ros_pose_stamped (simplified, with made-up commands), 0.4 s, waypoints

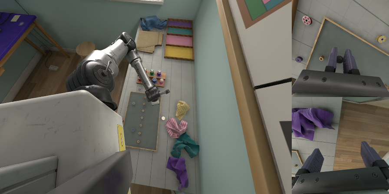R 293 -321 149, 0 0 -100, 0 -100 0, 94. L 291 286 93, 19 6 -98, -1 -100 -6, 18. Head 79 69. Camera 171 55 814, 7 35 -93, 98 -20 0
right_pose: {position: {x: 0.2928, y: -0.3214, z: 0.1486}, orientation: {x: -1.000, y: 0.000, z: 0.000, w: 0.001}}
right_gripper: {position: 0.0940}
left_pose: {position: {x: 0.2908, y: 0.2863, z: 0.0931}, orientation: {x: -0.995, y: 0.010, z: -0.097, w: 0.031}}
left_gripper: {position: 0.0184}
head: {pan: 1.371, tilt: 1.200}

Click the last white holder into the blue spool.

right_pose: {position: {x: 0.2929, y: -0.3214, z: 0.1486}, orientation: {x: -1.000, y: 0.000, z: 0.000, w: 0.000}}
left_pose: {position: {x: 0.3153, y: 0.3918, z: 0.1153}, orientation: {x: -0.952, y: -0.098, z: -0.284, w: 0.063}}
left_gripper: {position: 0.0086}
